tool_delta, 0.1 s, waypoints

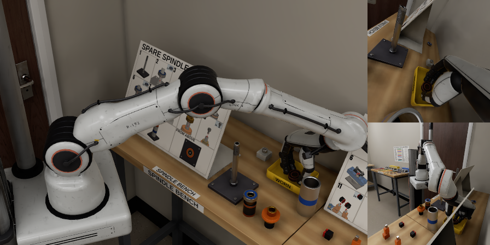R 344 1048 1160, -3 100 3, -44 -4 90, 31, tips 21 38 177, 34 90 178, 8 90 178, -15 61 80, -31 59 72. Base. Camera 1078, 0 60 80, 100 -1 0

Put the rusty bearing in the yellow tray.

R499500503501500501502t500499500i500501500m500501500r500500500l501500500 B500500500
